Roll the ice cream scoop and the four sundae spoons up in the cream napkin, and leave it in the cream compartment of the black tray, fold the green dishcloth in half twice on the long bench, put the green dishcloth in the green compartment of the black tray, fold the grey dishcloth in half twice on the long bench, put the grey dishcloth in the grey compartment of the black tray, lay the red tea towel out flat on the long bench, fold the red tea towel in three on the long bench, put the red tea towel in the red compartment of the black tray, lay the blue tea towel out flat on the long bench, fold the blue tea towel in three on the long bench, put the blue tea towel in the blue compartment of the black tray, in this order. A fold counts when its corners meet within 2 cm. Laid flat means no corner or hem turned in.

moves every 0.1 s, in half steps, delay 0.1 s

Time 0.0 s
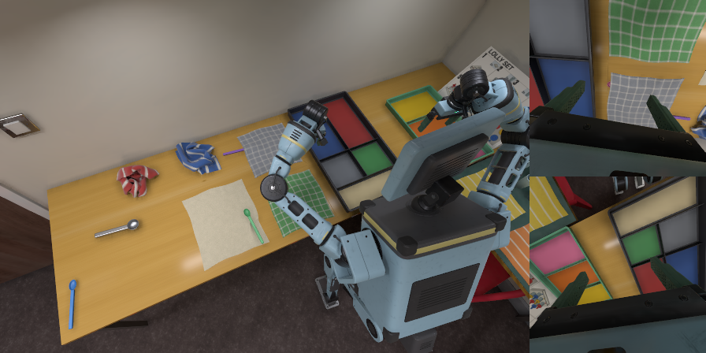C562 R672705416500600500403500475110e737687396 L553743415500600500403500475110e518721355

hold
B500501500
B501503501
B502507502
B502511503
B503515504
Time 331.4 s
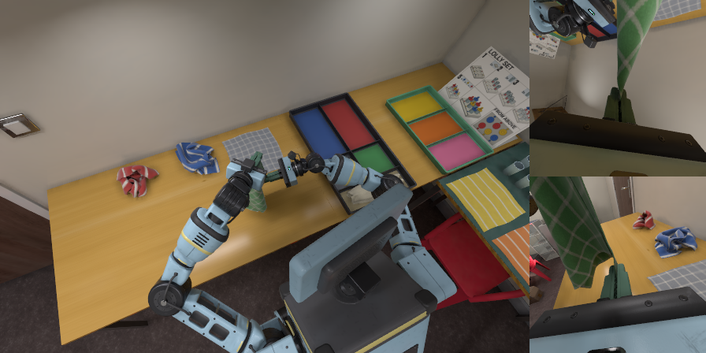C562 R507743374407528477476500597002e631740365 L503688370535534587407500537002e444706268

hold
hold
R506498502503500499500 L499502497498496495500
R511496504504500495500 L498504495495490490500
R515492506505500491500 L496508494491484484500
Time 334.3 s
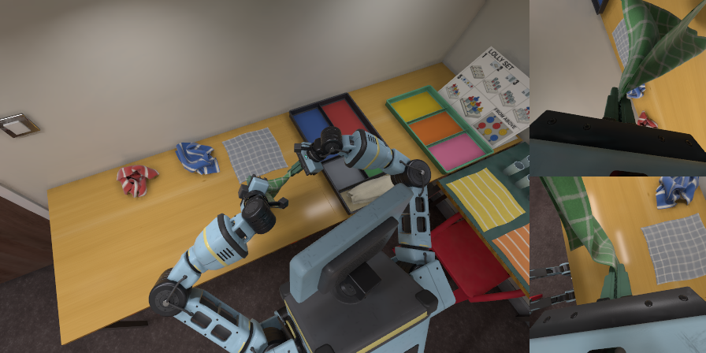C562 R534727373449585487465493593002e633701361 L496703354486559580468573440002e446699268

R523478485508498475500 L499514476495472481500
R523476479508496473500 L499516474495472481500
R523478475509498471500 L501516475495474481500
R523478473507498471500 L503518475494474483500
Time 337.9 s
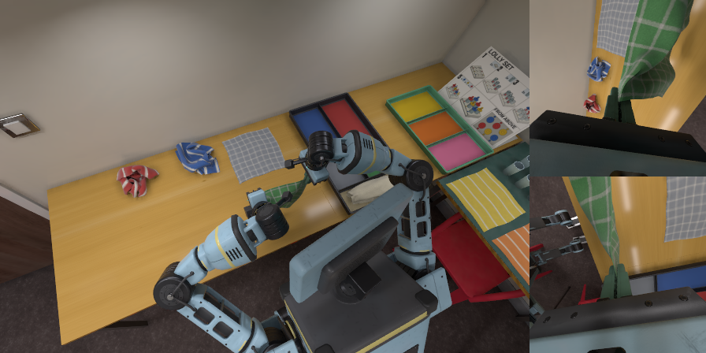C562 R547715360500600501459499591002e620682351 L497712341472574561530567432002e449697271

hold
hold
hold
hold
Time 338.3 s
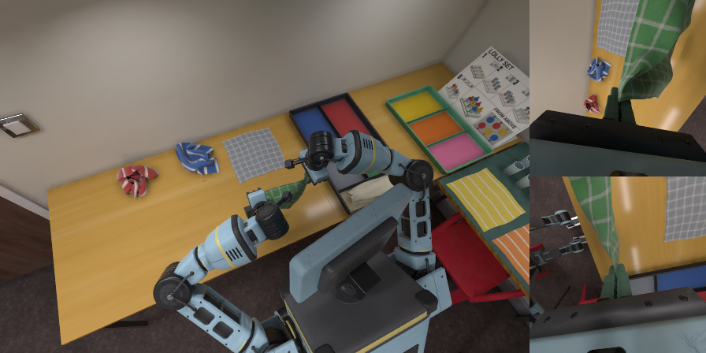C562 R547715360500600501459499591002e620682351 L497712341472574561530567432002e449697271

hold
hold
hold
hold
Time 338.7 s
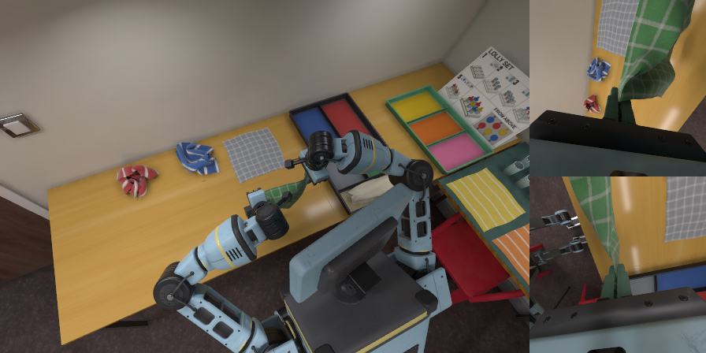C562 R547715360500600501459499591002e620682351 L497712341472574561530567432002e449697271

hold
R510502491 L510502491497500497500
R519504479 L518504481493500495500
R529502469 L529504470491500496500
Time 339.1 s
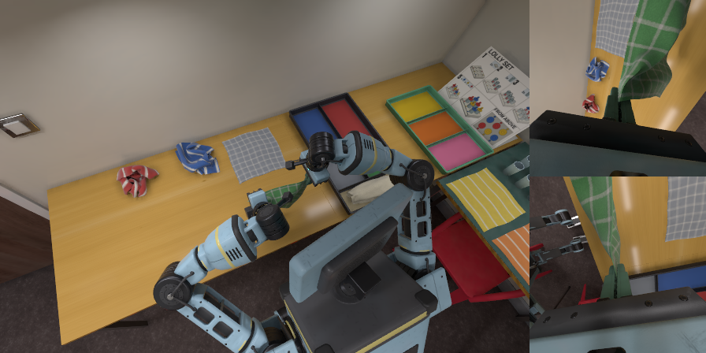C562 R548715359500600501459499591002e621682351 L498712339474576560531565431002e449697271

R535502460497500501500 L536504462487498495500e513480505
R539502459 L536504456485498494500
R542504463 L534504455485500494500
R541504460 L536504458486500492500
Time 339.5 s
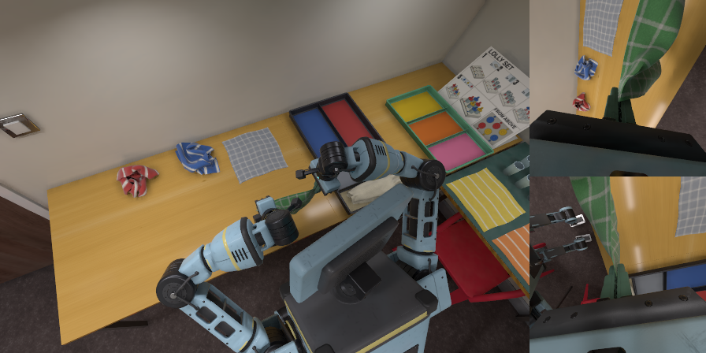C562 R556716351499600500459499591002e629681351 L506713331476582553533558426002e452693272

R540504458e535510505 L536504458484500492500
R542502458 L536502458483500493500
R543504461 L537502461485500494500
R534502468 L530502467489500496500
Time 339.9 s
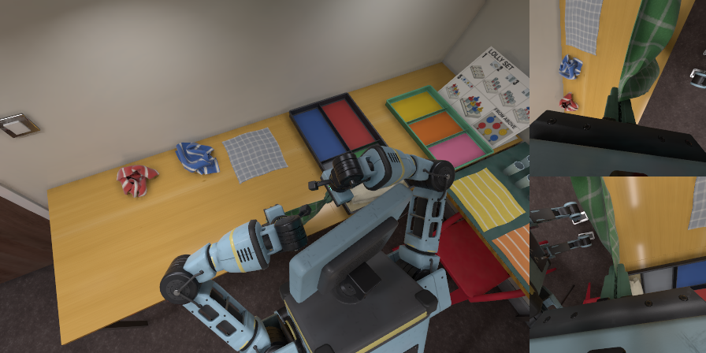C562 R565717342499600500459499591002e638683352 L514714322480588543536547420002e455691274

R521504478e516510504 L519506478493500497500
R506512496e499520513 L505514498
R495520513e492524516 L495522513500500500500
R488530525 L490532526504500501500
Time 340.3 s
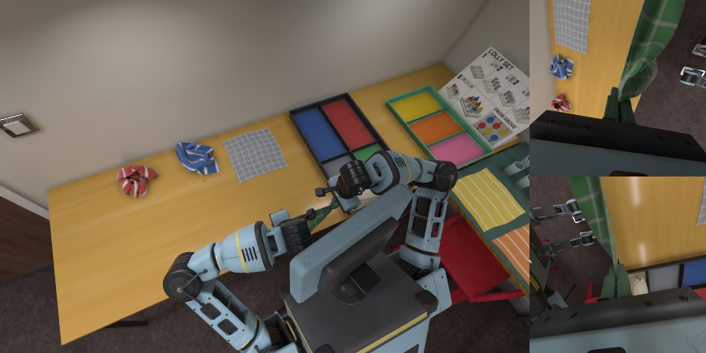C562 R569719339499600500459500591002e642685352 L517716319482590539537543418002e457690276

R485538533 L485538533507500503500
R485540539 L484540537507500503500
R485538539498500499500 L484540537507500503500
R486538537496500499500 L483538538507500503500
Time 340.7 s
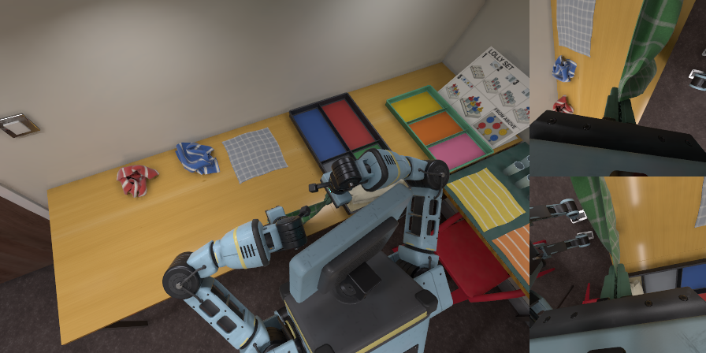C562 R565726346500600500459500591002e640690356 L514724326480588543536548420002e455695277

R484536535 L482538540507500503500
R483538534498500499500 L484536541506500502500e494520504
R483540534e487510506 L484536541506500502500
R482538536498500499500e485508505 L482534540507500503500
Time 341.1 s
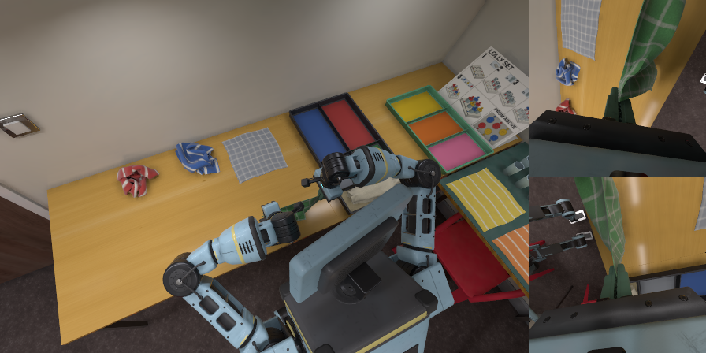C562 R562735354501600497459503591002e637695359 L510732335478585547535552422002e453701279

R480534535496500499500e483512506 L481536538507500503500
R481536538e479520509 L482536536507500503500
R485536539498500499500 L483538534507500503500
R487536538498500499500 L484538537507500503500
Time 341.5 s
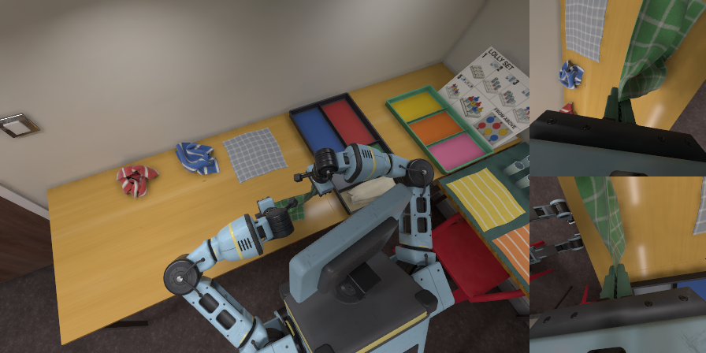C562 R558743362502600495460505591002e633698360 L506740343477582552534557425002e451706280

R487538538496500499500 L483538538507500503500
R486538537 L483536538507500503500
R484538537498498499500 L483536538507500503500
R484536537498500499500 L480536540506500502500
